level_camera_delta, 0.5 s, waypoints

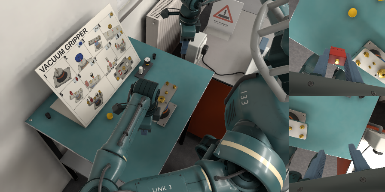R 158 689 713, 0 100 0, 3 0 100, 50. L 9 754 390, 0 100 0, 11 0 99, 31. Base. Camera 892, 1 82 57, 100 -1 0

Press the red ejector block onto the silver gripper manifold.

R500500500 L524495554500435500469
